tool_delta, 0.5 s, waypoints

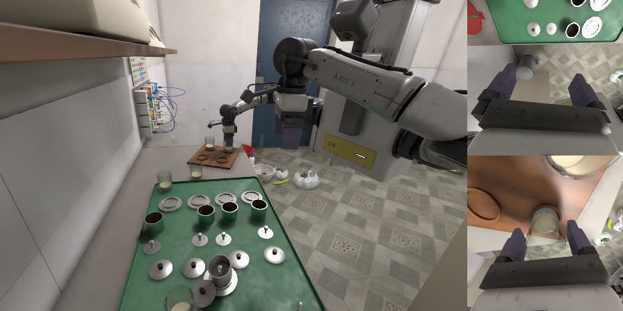R -21 454 1133, 0 100 0, -17 0 99, 72. L 131 177 489, 0 100 0, 4 0 100, 94. Base. Camera 1329, 1 43 90, 100 -2 0

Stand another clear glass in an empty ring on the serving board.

R501499457500500500501 L500500500
